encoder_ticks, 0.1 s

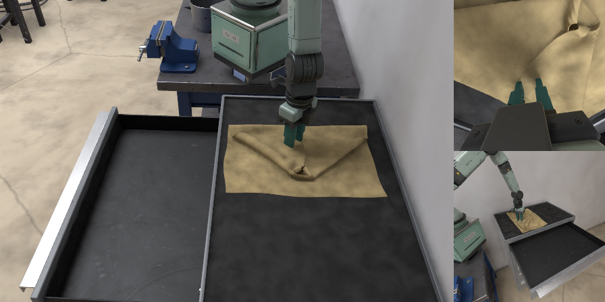R joints 30 50 0 110 0 21 -34, 388 -260 123, 0 0 -100, 6 -100 0, 25. Camera 885 -938 850, -55 48 -68, 67 75 0
2395,2613,2047,3296,2047,2285,1662,25

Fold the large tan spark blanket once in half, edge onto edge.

2395,2617,2047,3296,2047,2281,1663,25
